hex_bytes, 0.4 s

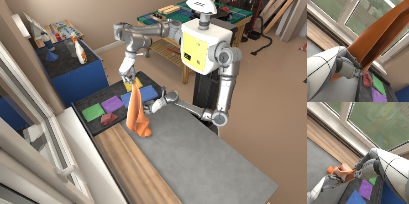R -167 649 809, 16 98 14, -73 21 -65, 0, tips 17 44 135, 26 59 137, 6 57 135, -11 51 132. L -150 892 834, -90 27 33, 34 0 94, 0, tips 17 -42 136, 26 -55 136, 7 -56 137, -11 -52 131. Base. Camera 1061, -5 72 70, 100 7 0

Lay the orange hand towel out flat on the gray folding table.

8008007F080480C838FFF8008008008008008008008008008008008008107F87A27DA7A0813FFF800800800800800800800800800800800800800800800
